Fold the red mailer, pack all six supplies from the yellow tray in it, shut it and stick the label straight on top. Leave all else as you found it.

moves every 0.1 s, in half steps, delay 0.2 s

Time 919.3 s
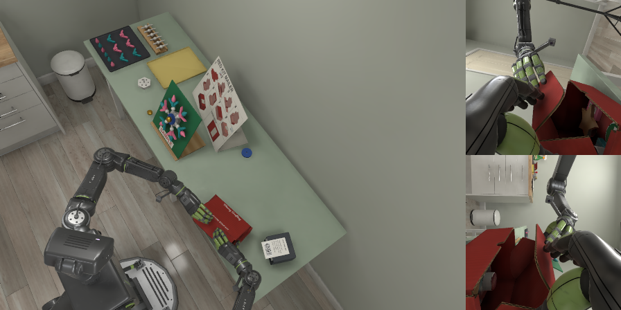C562 R527863338504551586408468524096t514490624i521604625m504605626r487605622l472602604e520823229 L501862366572570496470536588089t516503625i521399626m504399626r487399622l472400604e390839415

R495504493503510490500t501499500m500501500l499503498 L490470514502490513500t499506498i501496498m500496499r500496500l500497498
R497500492501510492500i501501500 L494466516500490514500i500497499m500497500l500499499
R497498495501512492500i501502500 L503472518499488516500l500499500
R497498495501512492500 L521480519498488518500i499500500l500501501
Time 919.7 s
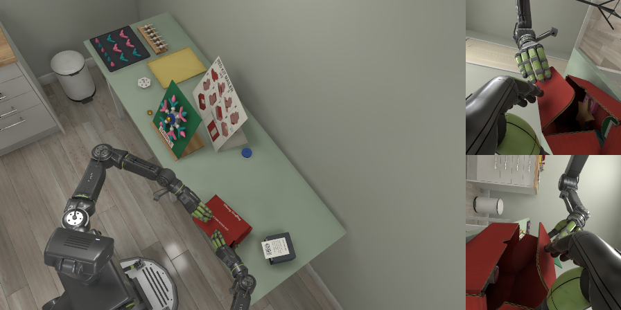C562 R527865337514548587408474529096t515488623i520605624m504606626r487607622l472602604e518824223 L499859369566575502462531587096t515511623i522395624m504395625r487394622l472396602e390833416

R497498495501508492500i502500500 L539486524498488518500
R499500496503506493500 L550492526498486518500l500499500e555474491
R499500498502504496500 L556494527499486520500e561472486
R499500498502502496500 L555494525501486519500e565478481
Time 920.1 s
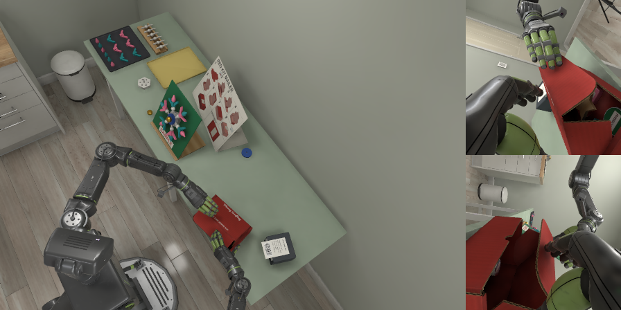C562 R527864336523546586409479535096t515488623i520606624m504606626r487607622l472601604e517824219 L504856374555584507450526583096t515512623i521394624m504393626r487393622l472397603e396827416

R499498498502502496500 L553498523500486517500e564482479
Ri501500500 L552508522499488516500e564488476
R496500498500502497500 L553518519499488516500
R496498498502502496500 L555528515499488516500
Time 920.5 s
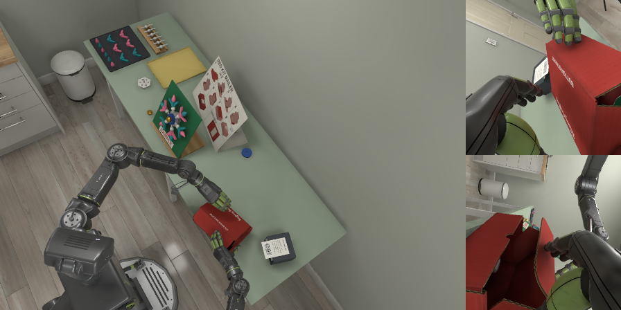C562 R527864336525544586409480537096t515488623i521606624m504606626r487607622l472601604e516825218 L516856380541591511439518577096t515512623i521394624m504393626r487393622l472397603e409822412

R496498498502502496500 L555534512500488514500
R497498500 L553534512500488514500
R498498501500502497500 L550530511500490514500
R497500500502502496500 L545530512499490513500
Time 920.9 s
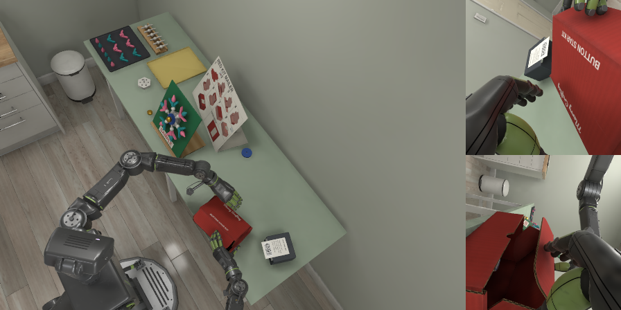C562 R527865335527542586409482538096t515488623i521606624m504606626r487607622l472601604e516825217 L528863383528595513430511571096t515512623i521394624m504393626r487393622l472397603e423822405

R498500497502502496500 L539532509501490512500
R497500500500502497500i501499500 L522536504501494509500
R496498501499502496500 L508538497501496504500
R496498501501502494500 L501536494500496503500
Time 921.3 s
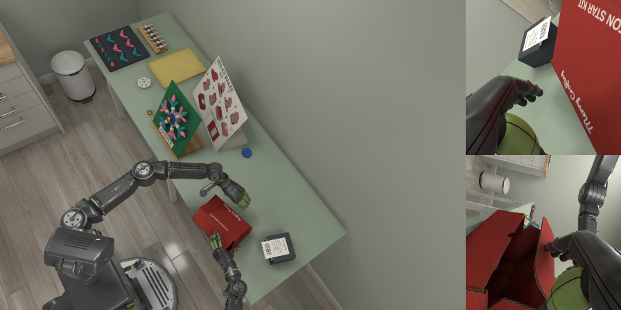C562 R527865335529541587409483539096t515488623i521606624m504606626r487607622l472601604e515826216 L538871385517597514425504566096t515512623i521394624m504393626r487393622l472397603e437824394

L498532494
R497500500500502497500i501502499 L497524492
R497498500500502497500 L495520493
R497498500500502497500i501503499 L493516497
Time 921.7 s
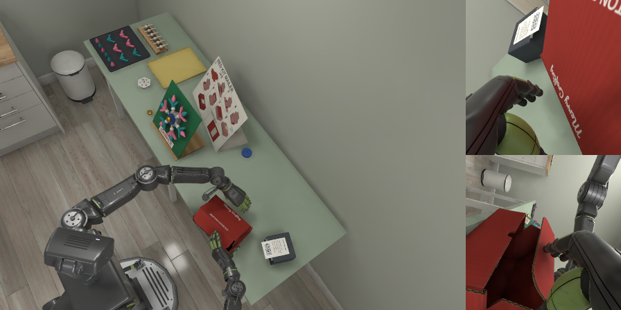C562 R526865335531539586409485540096t515488623i521603625m504606626r487607622l472601604e515826216 L538878384515598514424502565096t515512623i521394624m504393626r487393622l472397603e440828391

L494510499
R497500500502500499500i501503499 L496504498500500500500
Ri501503499 L496500498
hold
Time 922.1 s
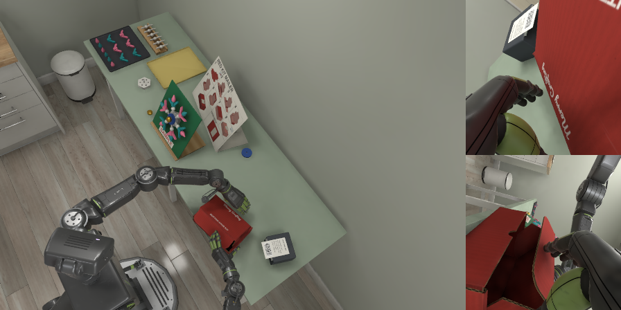C562 R526865335533539586410485541096t515488623i521605624m504606626r487607622l472601604e515826215 L538882384515598514424502564096t515512623i521394624m504393626r487393622l472397603e439830391

R497498502499500498500
hold
Ri501499500
hold
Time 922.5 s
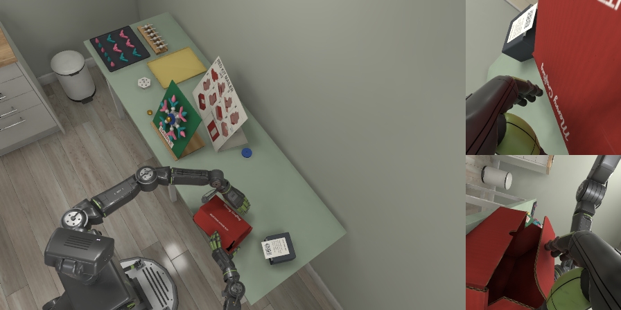C562 R527865335533538586410486541096t515488623i521608623m504606626r487607622l472601604e514826215 L538882383515598515424502565096t515512623i521394624m504393626r487393622l472397603e439830391

hold
Le503492498
Ri500499501 L496498501
hold
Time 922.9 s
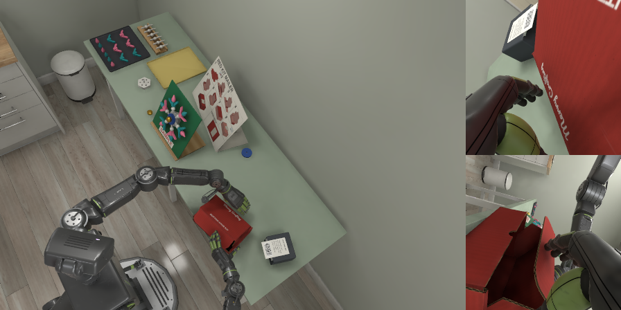C562 R526865335533538586410486540096t515488623i521607623m504606626r487607622l472601604e515826215 L538882383515598514424502564096t515512623i521394624m504393626r487393622l472397603e439830391

Ri500498501
hold
Ri501498501 L497498502
hold
hold
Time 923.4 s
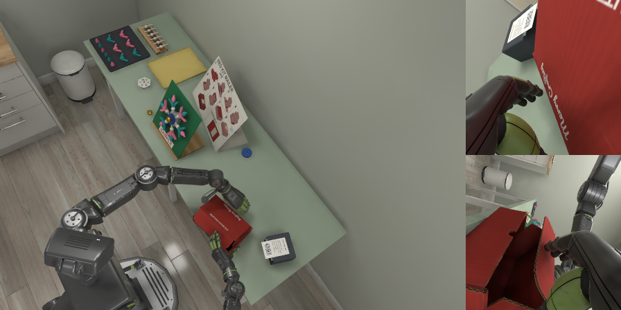C562 R526865335533538586410486540096t515488623i521607624m504606626r487607622l472601604e515826215 L538882383515598514424502565096t515512623i521394624m504393626r487393622l472397603e439829391

Ri501498501
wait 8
Ri500497501
hold
hold
hold
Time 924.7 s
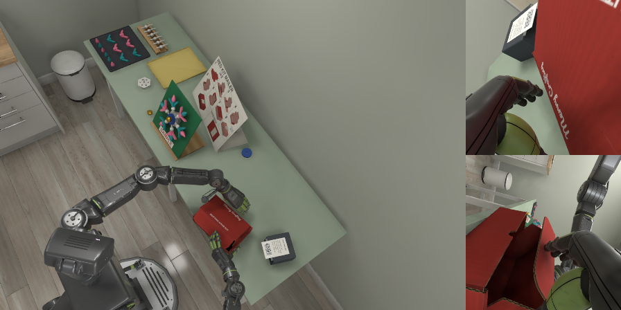C562 R526865335533538587410486540096t515488623i521606624m504606626r487607622l472601604e515826215 L538882384515598514424502565096t515512623i521394624m504393626r487393622l472397603e439829391

hold
Ri501498501
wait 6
Ri501499501
hold
hold
hold
hold
Ri500498501
